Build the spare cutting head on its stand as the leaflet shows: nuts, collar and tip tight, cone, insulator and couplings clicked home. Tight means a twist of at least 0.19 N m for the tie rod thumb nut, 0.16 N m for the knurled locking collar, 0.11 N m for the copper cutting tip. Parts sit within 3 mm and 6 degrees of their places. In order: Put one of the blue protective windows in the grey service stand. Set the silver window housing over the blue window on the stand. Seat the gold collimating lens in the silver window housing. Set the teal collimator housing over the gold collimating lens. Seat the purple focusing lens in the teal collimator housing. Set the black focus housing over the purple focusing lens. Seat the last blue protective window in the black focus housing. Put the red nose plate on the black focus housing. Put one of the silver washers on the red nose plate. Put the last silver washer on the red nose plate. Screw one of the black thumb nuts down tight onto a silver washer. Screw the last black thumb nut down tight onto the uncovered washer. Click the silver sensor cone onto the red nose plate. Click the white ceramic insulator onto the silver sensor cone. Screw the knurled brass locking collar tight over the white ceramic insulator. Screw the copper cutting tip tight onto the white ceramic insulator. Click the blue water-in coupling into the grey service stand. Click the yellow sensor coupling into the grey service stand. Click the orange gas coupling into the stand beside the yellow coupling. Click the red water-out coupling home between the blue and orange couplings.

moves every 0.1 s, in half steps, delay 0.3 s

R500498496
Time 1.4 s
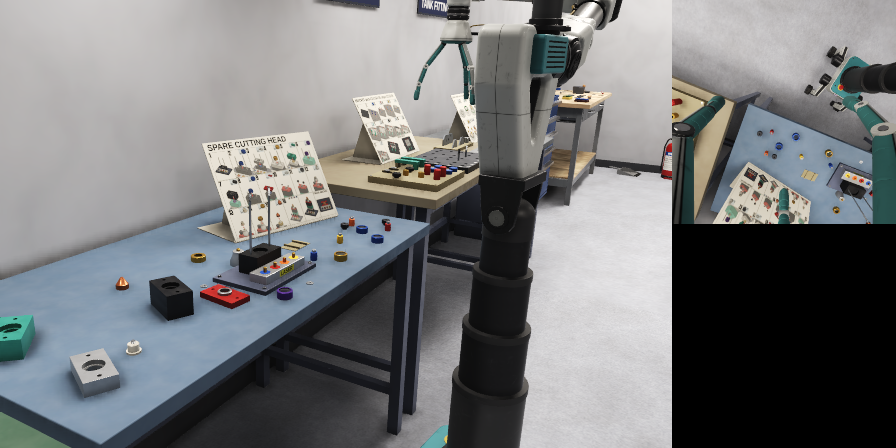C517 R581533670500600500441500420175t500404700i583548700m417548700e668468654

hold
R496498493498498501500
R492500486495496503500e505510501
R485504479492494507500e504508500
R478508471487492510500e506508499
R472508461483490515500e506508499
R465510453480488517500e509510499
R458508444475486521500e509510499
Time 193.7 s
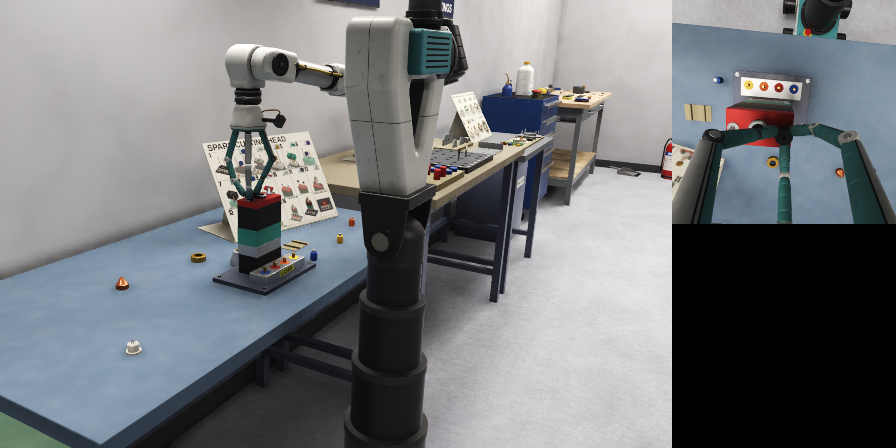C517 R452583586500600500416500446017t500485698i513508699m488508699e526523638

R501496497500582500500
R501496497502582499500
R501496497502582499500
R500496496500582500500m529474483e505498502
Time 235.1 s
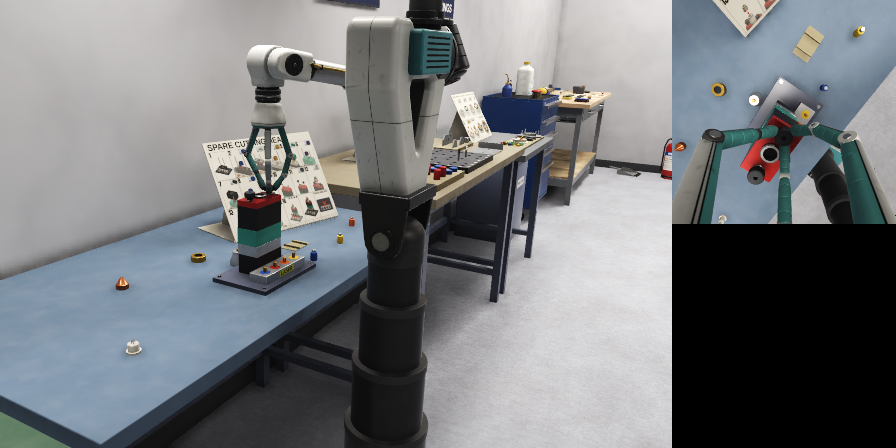C517 R461584603500600500585500448018t500485698i513508699m487509699e543522641

R499496498500632500500
R499496498500632500500e507500501
R499496498500632500500
R499496498501624502500
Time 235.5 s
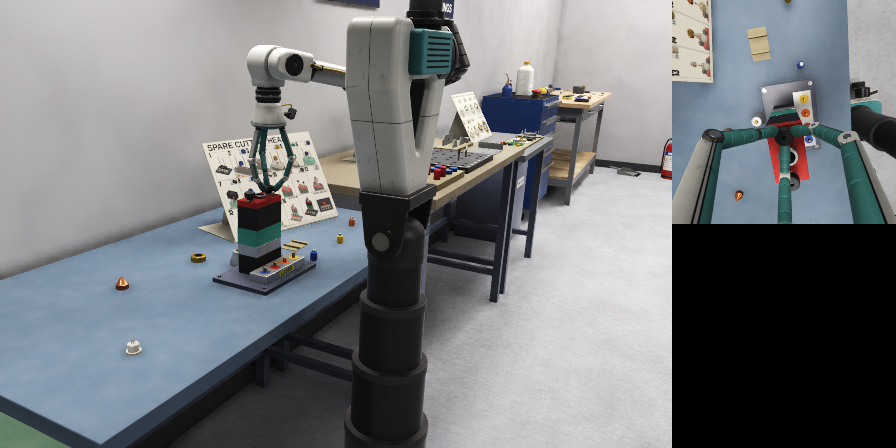C517 R461584603500600500528500404017t500485698i513508699m487509699e543524640

R499496498501610502500m530478484
R501496497501596502500
R501496497500588500500
R499496498500584500500
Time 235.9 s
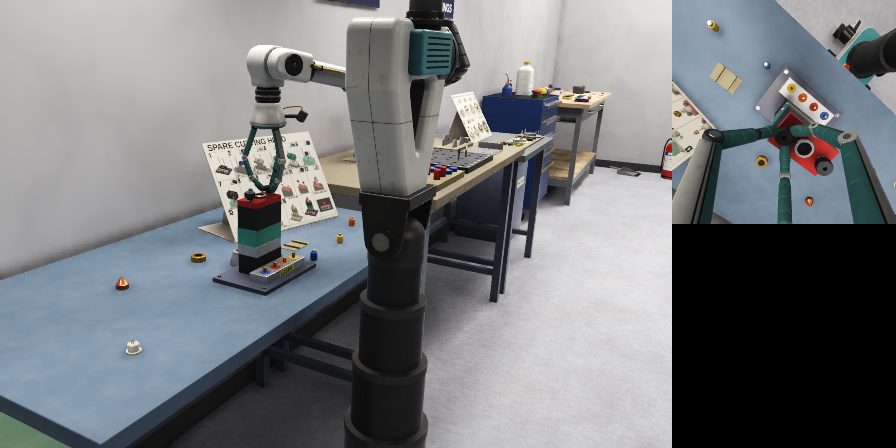C517 R461584603500600500458500409017t500485698i513508699m488509699e543524640

R499496498500582500500
R501496497500582500500
R501496497500582500500
R501496497500582500500
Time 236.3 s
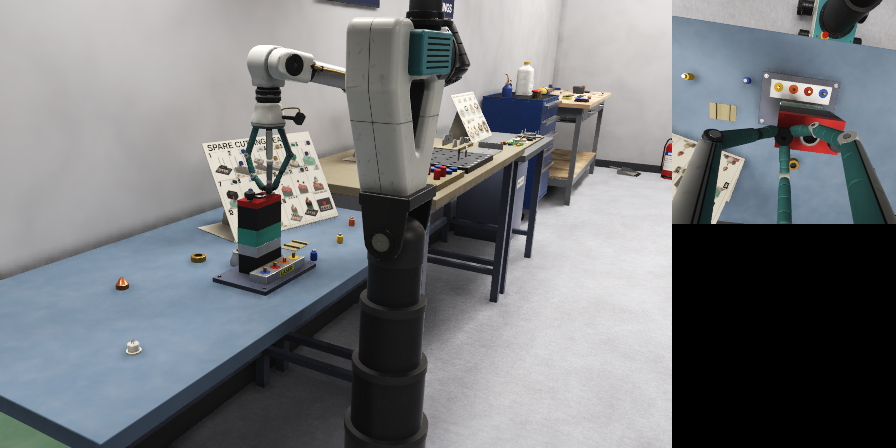C517 R461584603500600500418500442017t500485698i513508699m487508699e543525640

R501496497500582500500
R501496497500582500500e507494501
R501496497502582499500
R501496497502582499500
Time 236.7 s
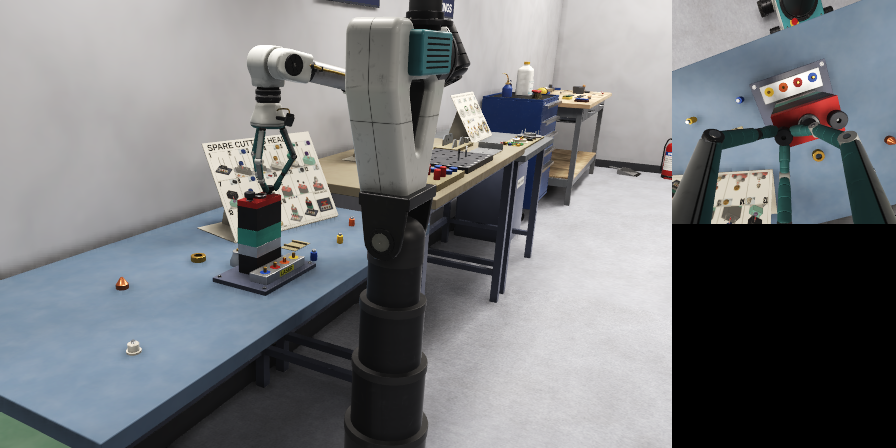C517 R461584603500600500401500485017t500485698i513508699m487508699e543526640

R501496497500582500500i466480483m530477484
R501496497501582502500
R501496497501582502500
R500496496500582500500i465482483m528476484
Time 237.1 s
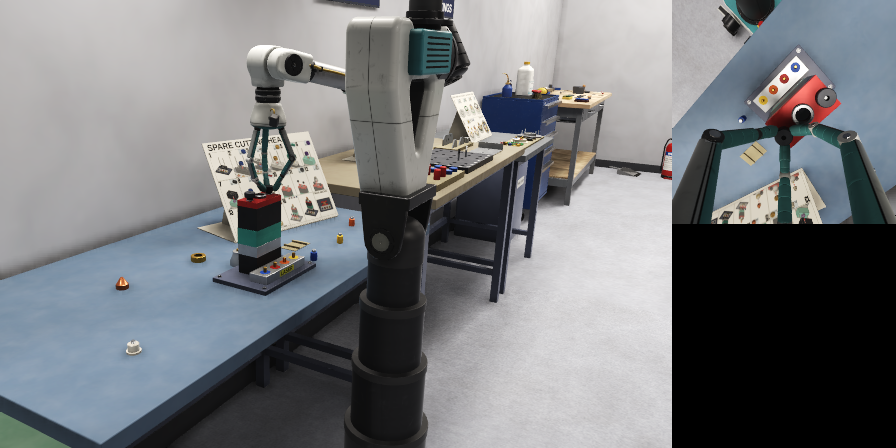C517 R461584603500600500405500530017t500485698i513507699m488509699e543526640

R500496496500582500500
R500496496500582500500i464484483m526474484
R500496496500582500500
R500496496500572500500
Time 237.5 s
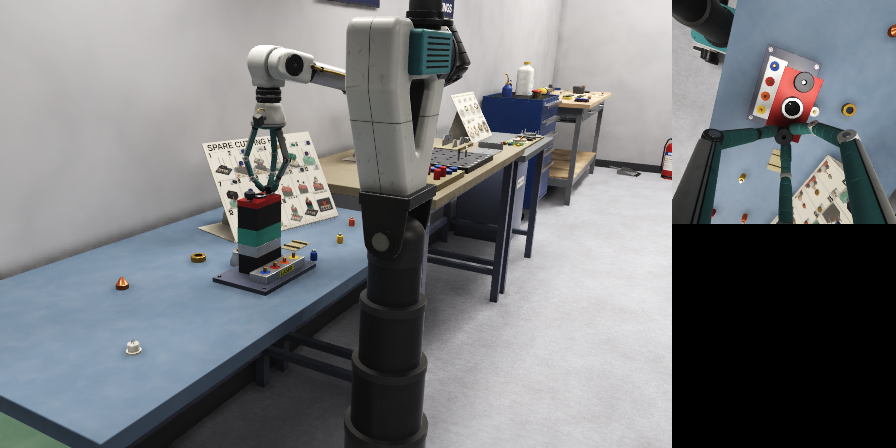C517 R461584603500600500427500569017t500484698i514505699m489509699e543527640

R498496496500558500500i463485483m525472484
R498496496500542500500
R500498496500494500500i461488483m524471484
Rt501525490m526477485
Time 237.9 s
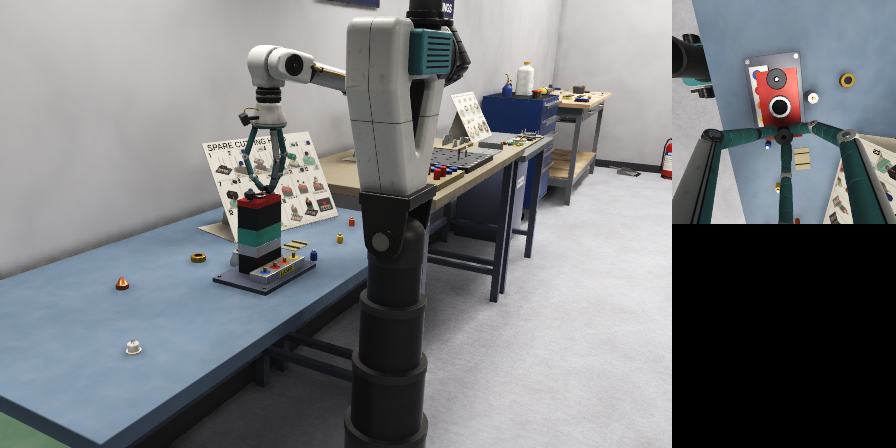C517 R461584603500600500464500593018t500484698i515505699m490510699e543528639

hold
hold
hold
R499498498500510500500t501525490i461487482m528480485
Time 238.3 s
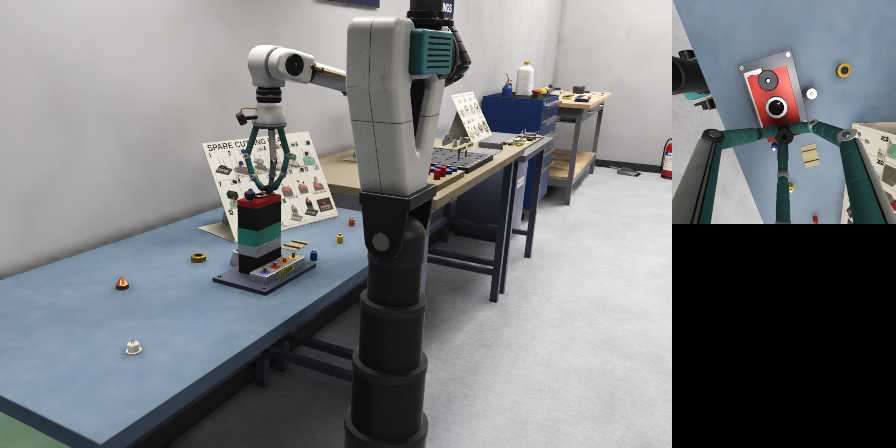C517 R461584603500600500470500595017t500485698i515505700m487505698e543528639

R499498498500520500500
R499498498500522500500
hold
hold
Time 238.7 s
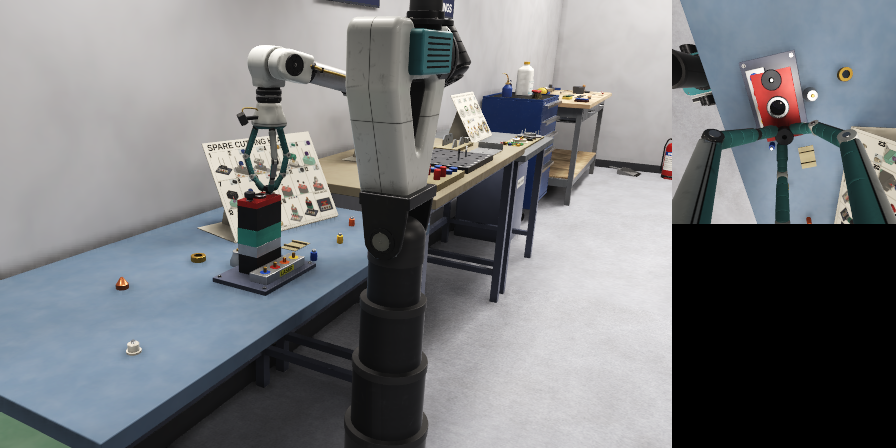C517 R461584603500600500469500595017t500485698i515506700m487505698e543528639

Rt501525490i460489482m528480485
hold
hold
R501498497500500500500t501524491i459489482
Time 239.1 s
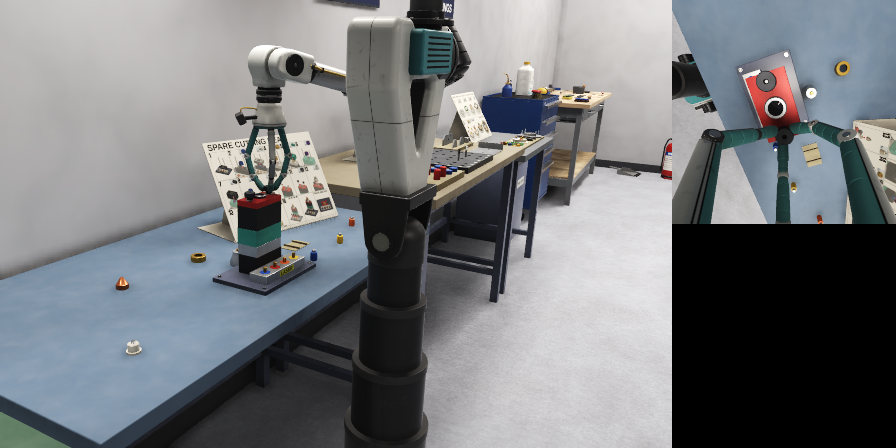C517 R461584603500600500477500597017t500485698i515505700m488505698e543529639

Rt501524491
Rt501524491
Rt501524491m528480485
R499498498t501515495i475491491m517488492
Rt500502499i495499499m503498499
R499496498t500499500i500501500m499500500
Rt500499500i501501500m498500500
Rt500499500i501502500m498500500
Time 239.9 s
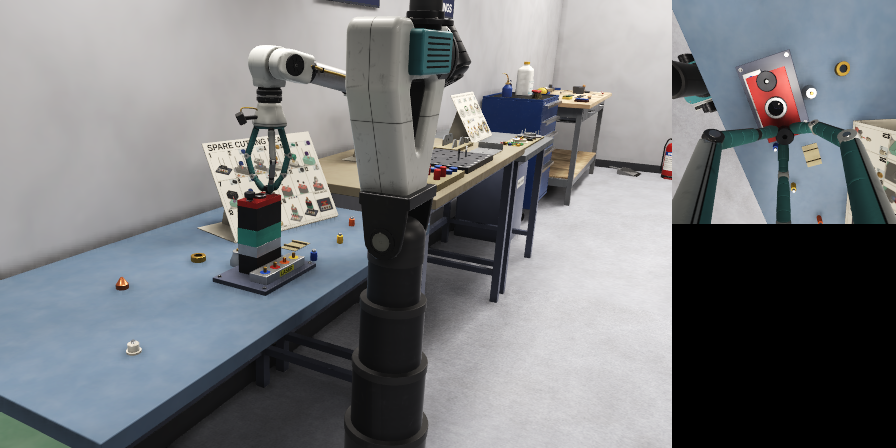C517 R461584603500600500477500597017t500485698i516505700m488506699e543529639

R498498496500502500500t500498500i501502500m498501500
Rt500493500i505505500m494504500
Rt500491500m494504500
R501498497t500494501i503504500m495504501
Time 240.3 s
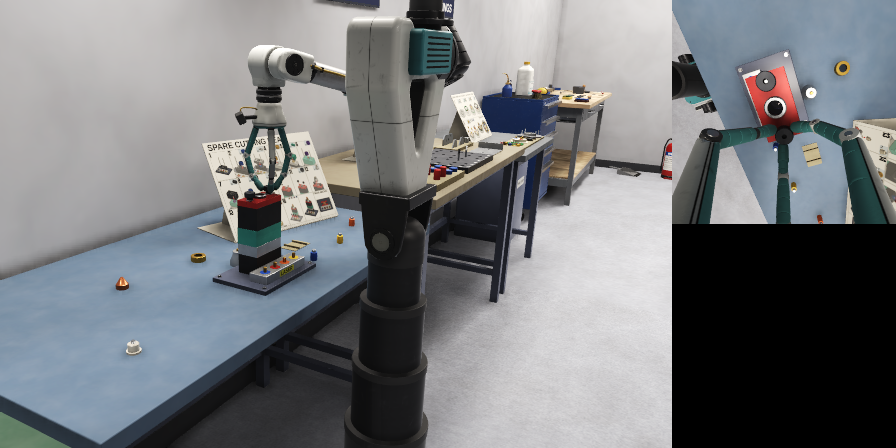C517 R461584603500600500477500597023t500482699i518507700m485507699e543529639

Rt500499501
R501490497i499501499
R501470497
R495454498t500496500i504503500m496503500
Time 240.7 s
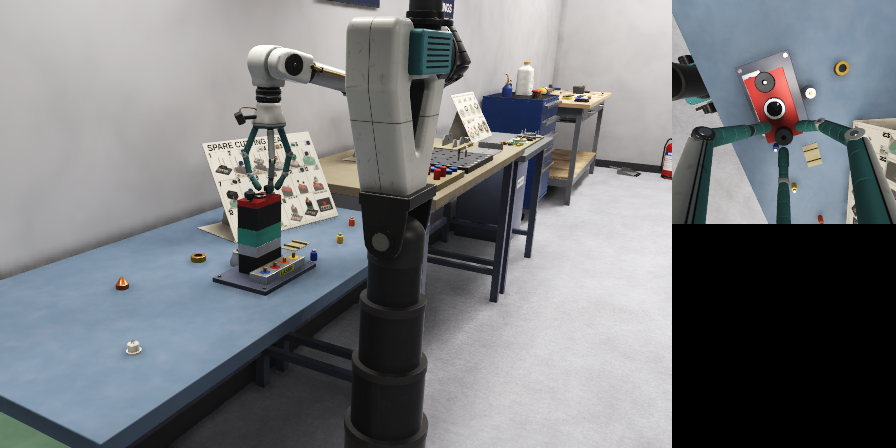C517 R461584603500600500478500598037t500474699i522512700m479512699e543529639

R477450503502502499500i504503500e479470507
R455464513502506499500e465472504
R434490524500508500500e454486498
R419520530500510500500e447504492
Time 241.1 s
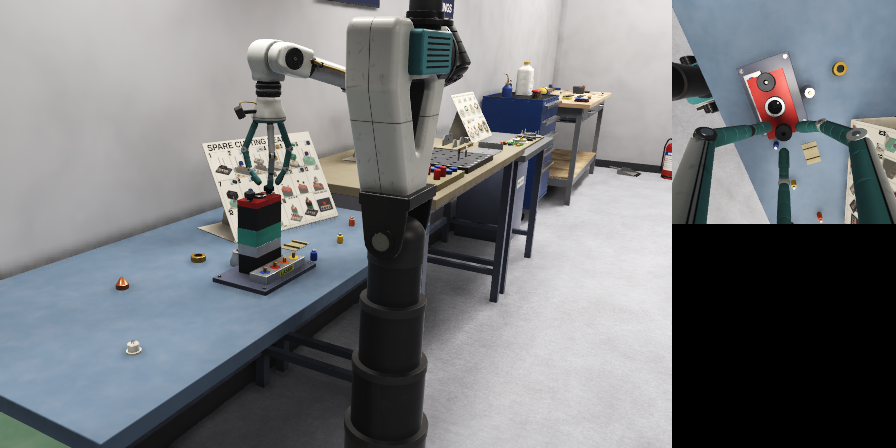C517 R461579603500600500478500598041t500473700i523513700m477513700e542527640

R416556532500512500500
R420584527501512502500
R436608519503514501500
R454620509503514501500
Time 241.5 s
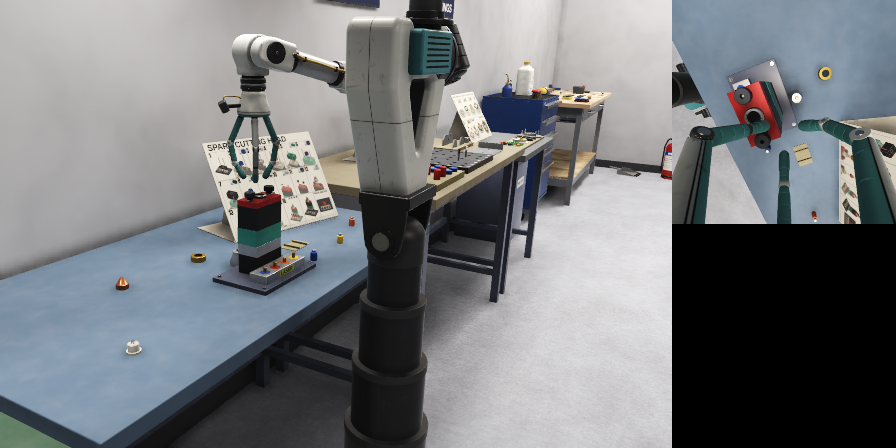C517 R450579607500600500483500598046t500471700i525515699m475515700e535525639

R472626501503514501500
R486622493501512502500
R500610489501510502500
R509594485501508502500
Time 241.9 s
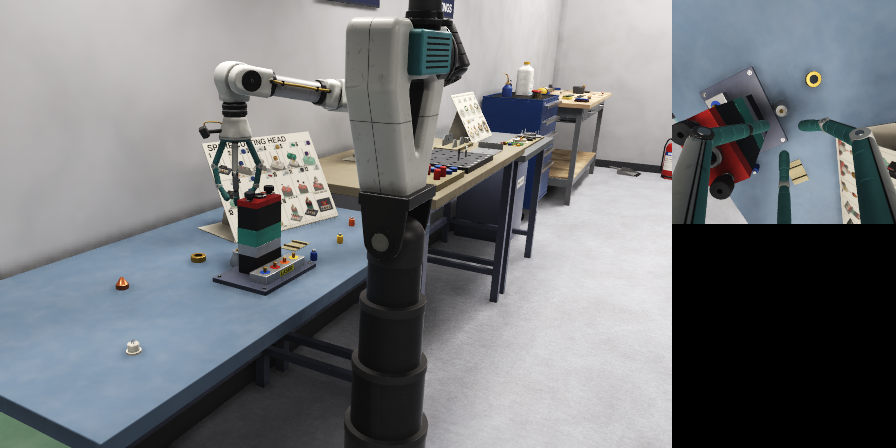C517 R440596610501600500490500600046t500471700i525515699m475515700e527532636

R512574486501508502500
R512554488e516516496
hold
R505512496
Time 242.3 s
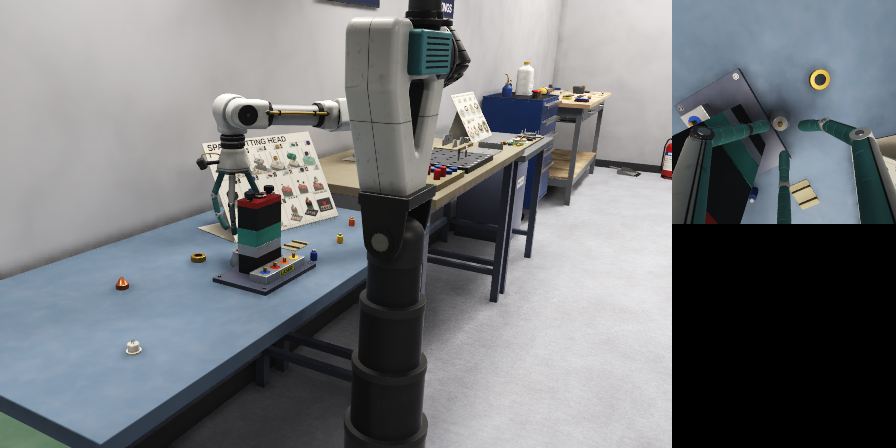C517 R439614609501600500496500600046t500471700i525515699m475515700e527540633

hold
hold
hold
R501518497
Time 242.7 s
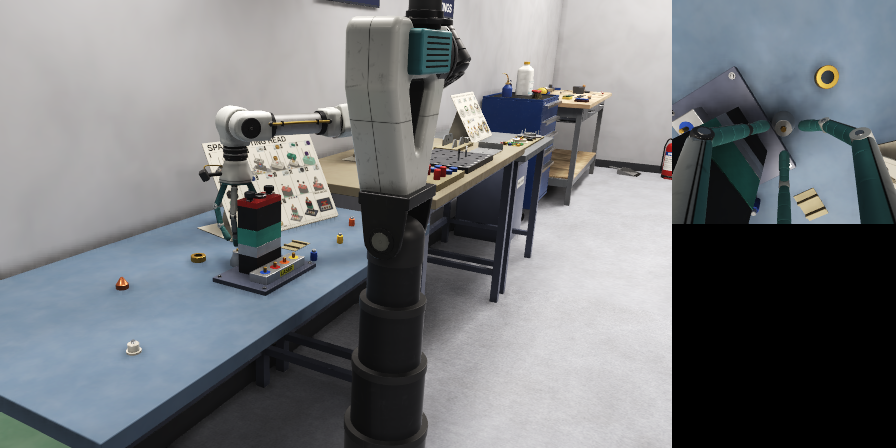C517 R440619608500600500498500600046t500471700i525515699m475515700e528542632

R501538497
R503550497
R501548497
R500532496
hold
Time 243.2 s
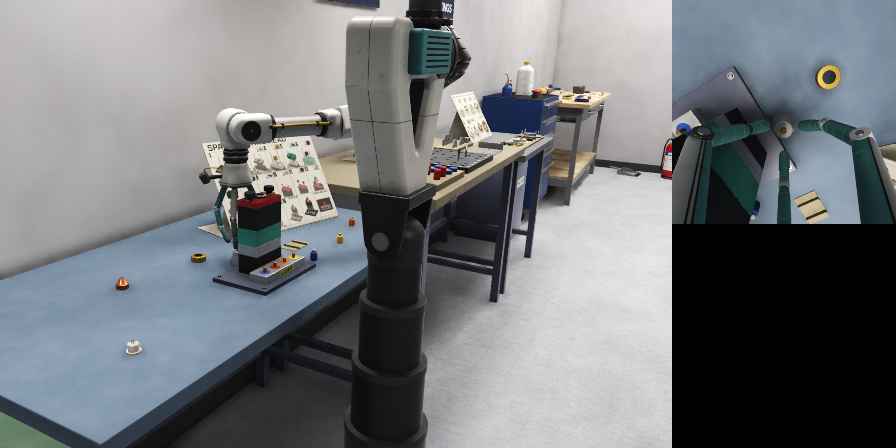C517 R440622608500600500498500600046t500471700i525515699m475515700e529543632

hold
Rt500503500i498499500m503498500
Rt500505500i496497500m505497500
Rt500505500
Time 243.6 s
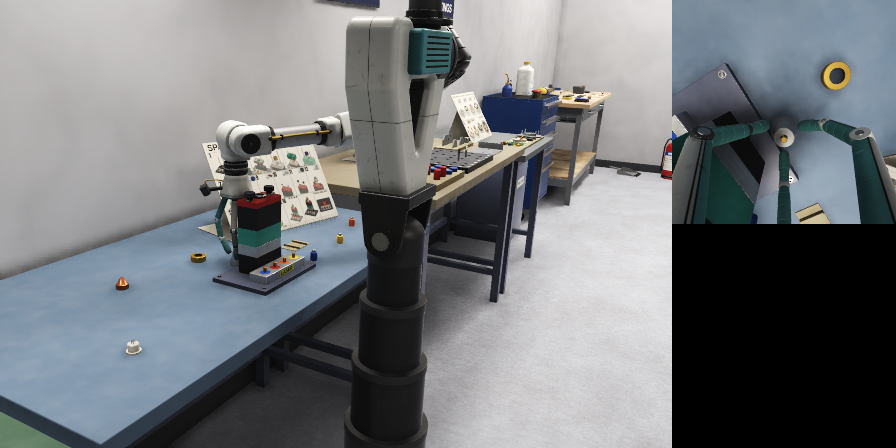C517 R440628608500600500498500600046t500471700i525515699m475515700e529546631

Rt500505500i496497500m505497500
Rt500505500i496498500m505497500
Rt500505500i496498500m505497500
Rt500505500i496498500m505497500
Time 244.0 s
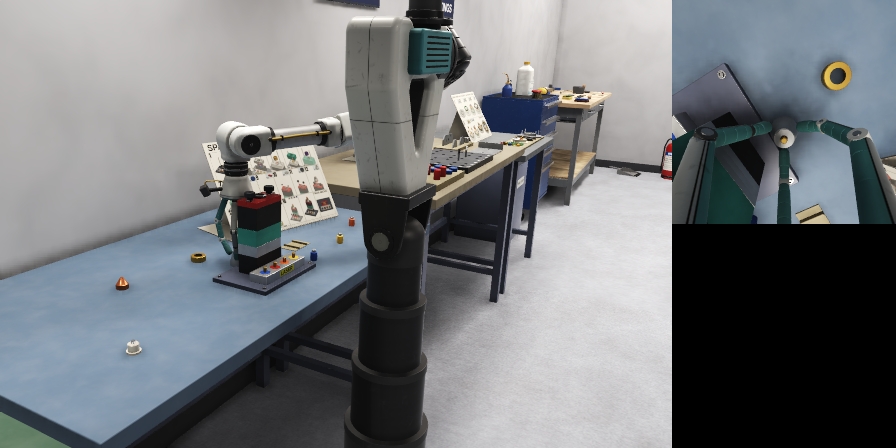C517 R440628608500600500498500600037t500475700i522513699m479513700e529546631

Rt500505500i496498500m501499499
Rt500500499i496498500
Rt500505498i494497498m508495497
Rt500509497i489493496m514491496
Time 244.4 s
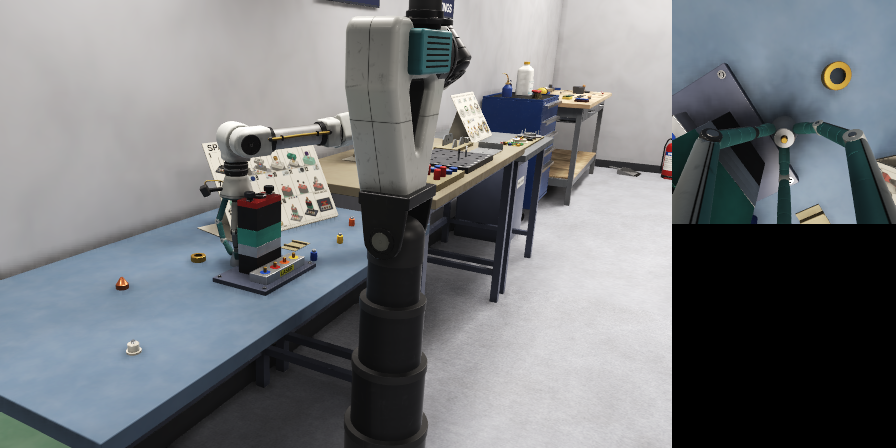C517 R441628608500600500498500600027t500481700i518510700m483510700e529546631

Rt500511497i489493495m515491495
hold
hold
Rm513492496
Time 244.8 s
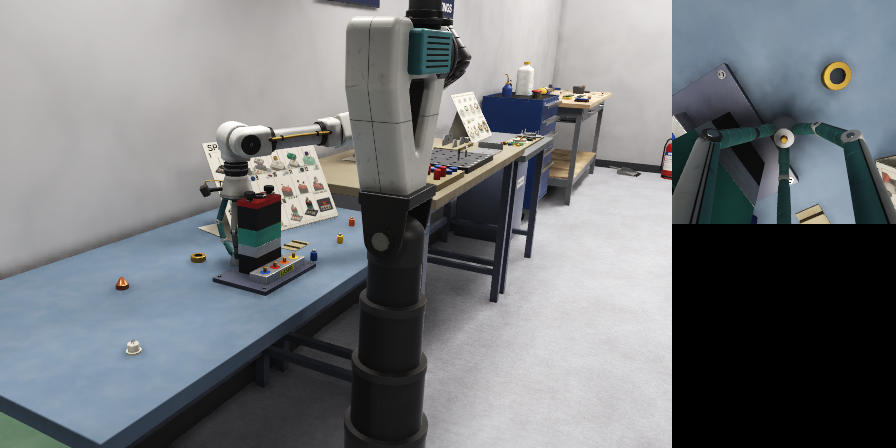C517 R440628608500600500498500600024t500481699i516509699m484509700e529546631

R501494497
R501474497
R499450498
R495418498501496502500
R492394497502494499500
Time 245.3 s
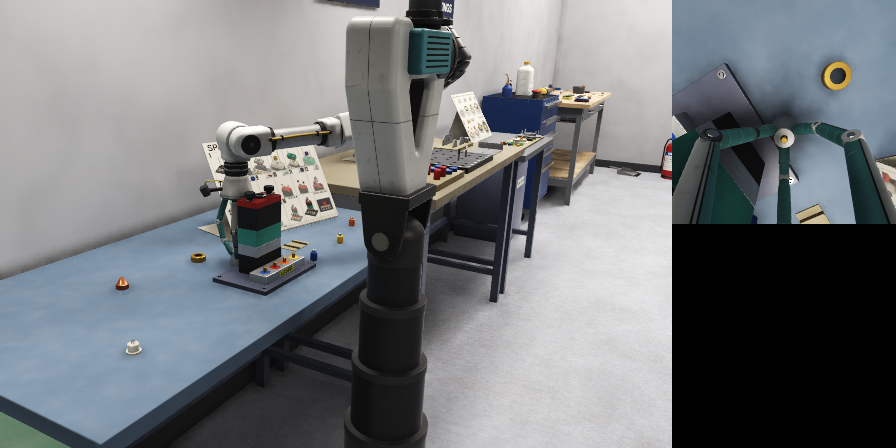C517 R441628608500600500498500600024t500482699i516509699m485509700e529546631

R490374496502492499500t500511497i487493496m514491495e486450519
R491366493500492500500t500513496i485492495m516490494e482444519
R493360490500490500500t500514496i483491494m518489493
R500360485500490500500
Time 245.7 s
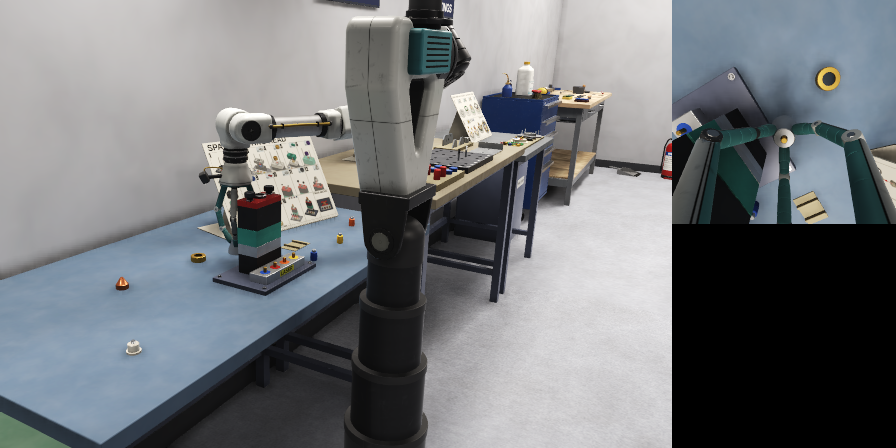C517 R440618608500600500496500600024t500482699i516509699m485509700e528543632

R510360478499490498500i484490494
R521366472499490498500m518488493e494436518
R538380462499490498500e509426522
R557400454500492500500e525422524
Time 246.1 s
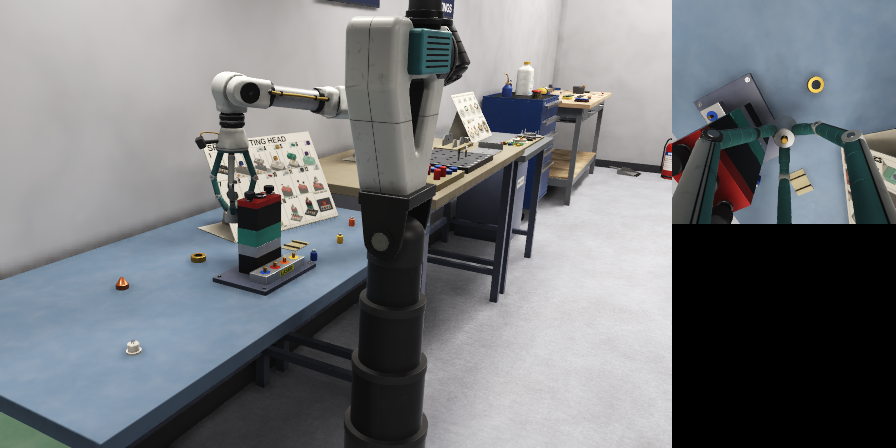C517 R438596607499600500491500600023t500482699i516510699m485510700e525534635

R570430451500492500500e537432521
R575458451499494498500e545452518
R567484458499494498500
R553500466
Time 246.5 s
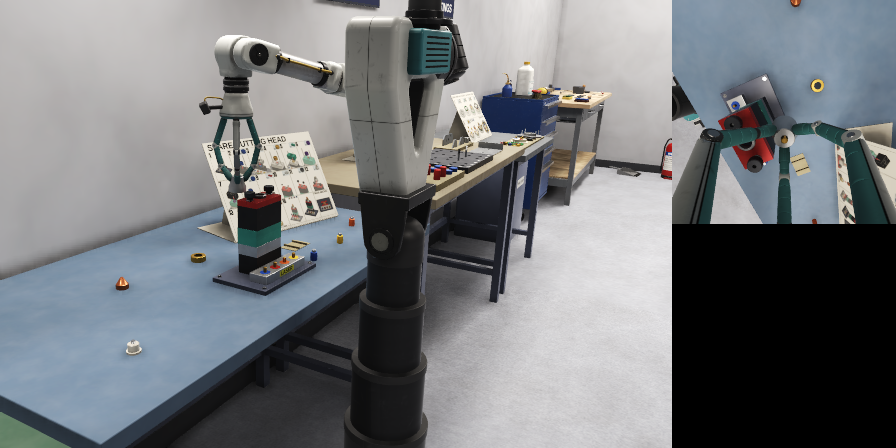C517 R443577602499600500486500599023t500482699i516509699m485510700e526523638

R532504478
R517502488
hold
hold
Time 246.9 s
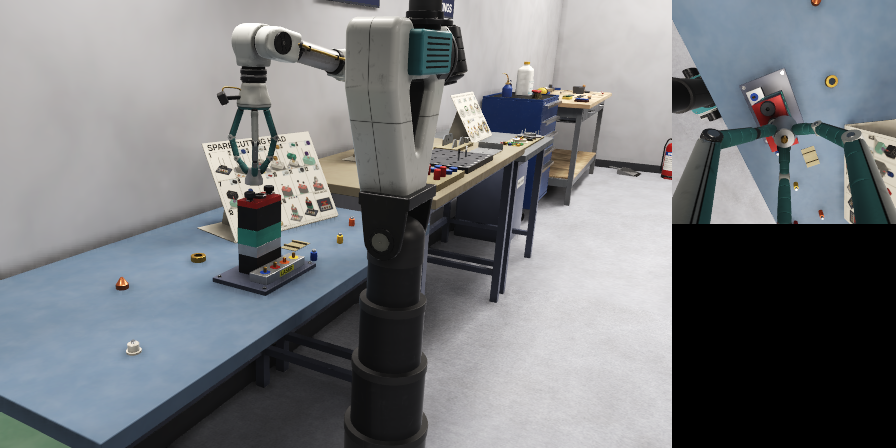C517 R454572596499600501482499598023t500482699i516509699m485510700e532517640

hold
R500498496t500516495i480488492m521486491
R502502495t500523491i472483487m529481485
R504506494t500524491i471483486m531480485
R504510494i470483486
R502512495i470482486
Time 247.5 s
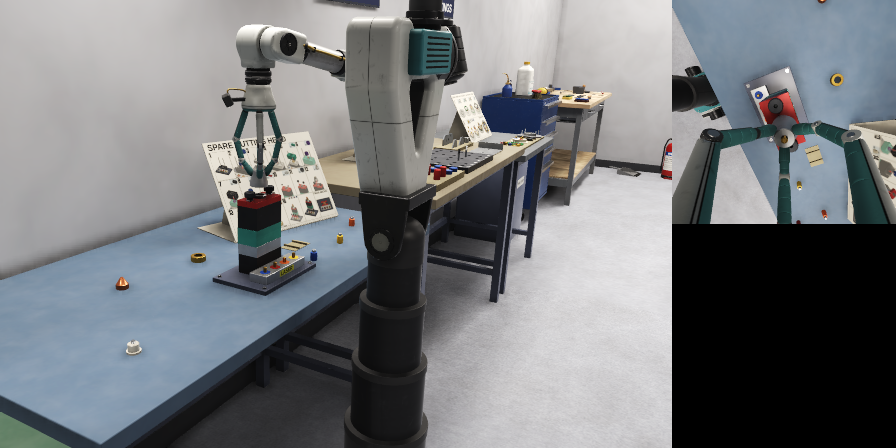C517 R456573594500600500482500598023t500482699i516509699m485509700e533517641

R502512495
R500512496
R501512497
R501512497
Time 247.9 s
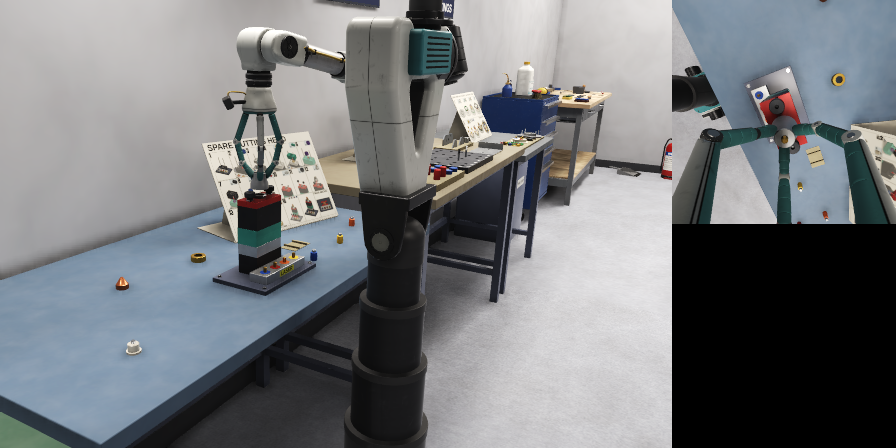C517 R457575594500600500482500598022t500483699i516510699m485509699e533518641

R501512497
R501512497
R501512497
R501514497
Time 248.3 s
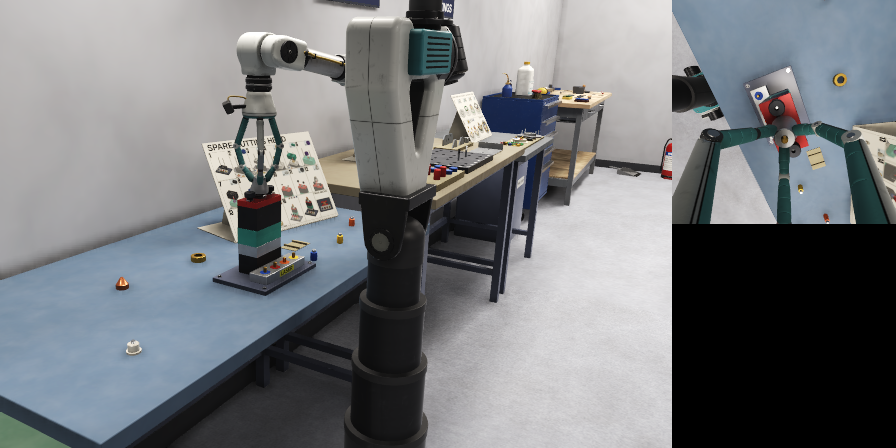C517 R457577594500600500482500598022t500483699i516510699m485509699e534519640

R501514497
R500512496
R501516497i471481486m531482485
R501518497
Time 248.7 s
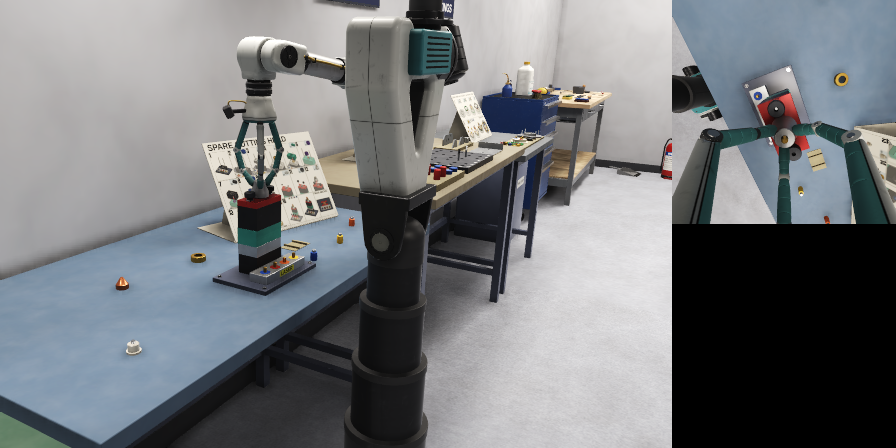C517 R457580594500600500482500598022t500483699i516510699m485509699e534520640

R501518497
Ri471482487m531482486
hold
hold
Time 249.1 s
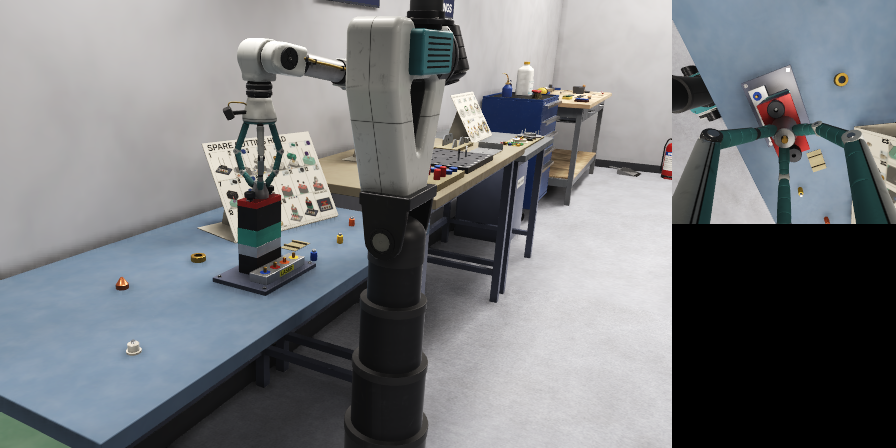C517 R457580594499600501482499598022t500483698i516510698m485509699e534521640

R501504497
R501494497t500517494i479487491m523487491
R501492497t500506499i492495498m508495498
Rt500499500i501500500m499500500
R502492495t500499500i501501500m499501500
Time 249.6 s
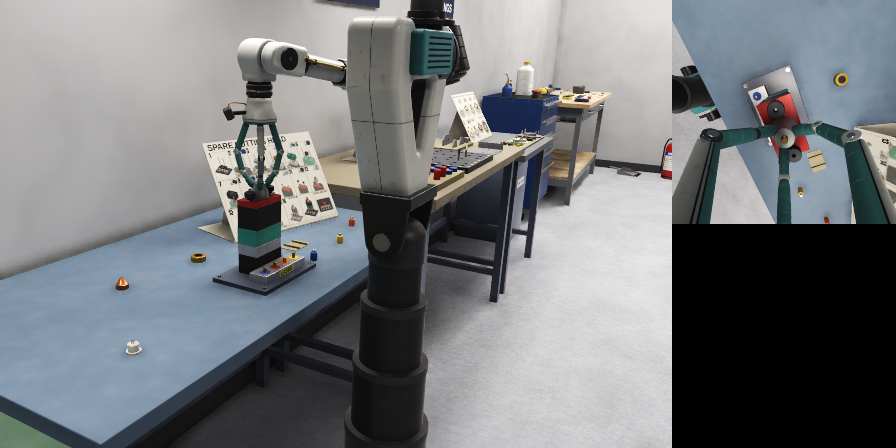C517 R457580594500600501482499598022t500483698i516510698m485509699e534521640

Rt500499499i501501499m499501499
Rt500498500i501501500m499501500
Rt500495500i504502500m495503500
Rt500494500i505502500m495503500
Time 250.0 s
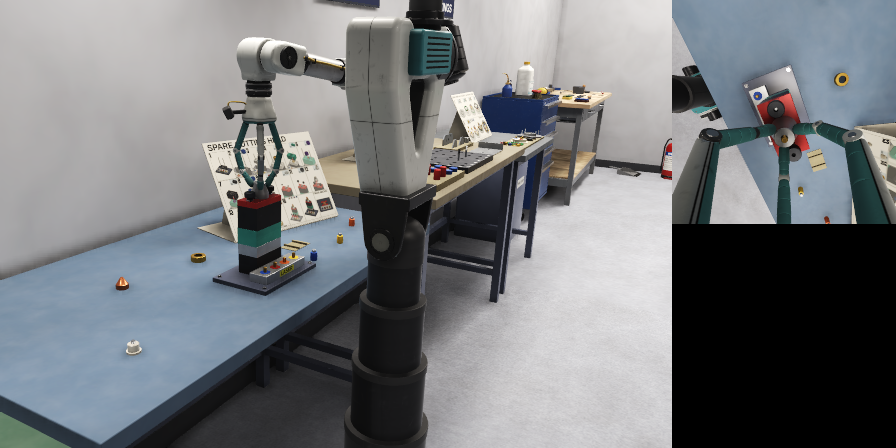C517 R457580594500600500482500598027t500481699i518511699m483510699e534521640

Rt500496500i504501500
Rm498501500
R501494497t500499501
R501476497
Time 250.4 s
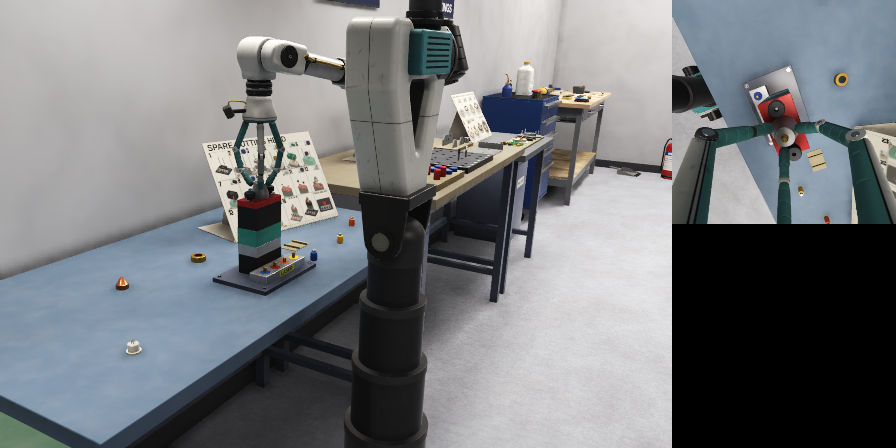C517 R457579594500600500482500598036t500476699i521513699m479512699e534520640

R499454494t500501501i499500501m501499501
R493444479500496500500t500503499i496498499m504497499
R485448459500494500500t500510497i488493496m513492496
R470466426500490500500t500501500i499500500m500499500e434486489
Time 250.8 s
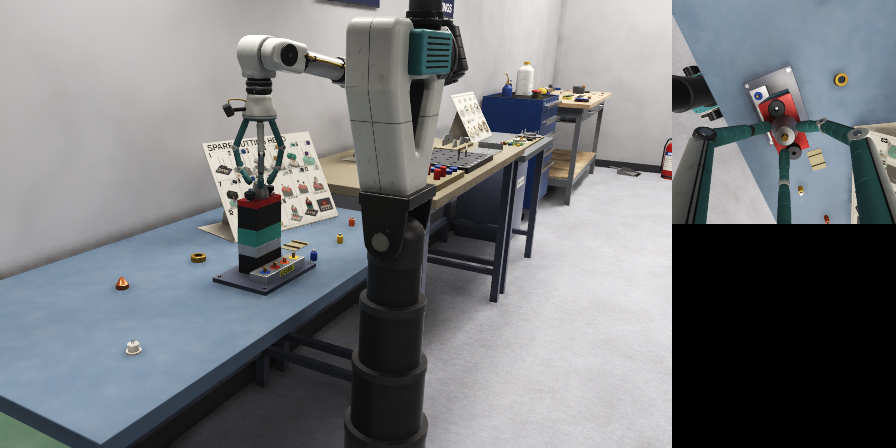C517 R457578594500600500482500598039t500474699i523513699m478513699e534520640

R460488400502488499500t500498501m496502501e412478483
R451514380502486499500t500495502e394490471
R448532372500484500500e390508460
R445548371500484500500e390526451
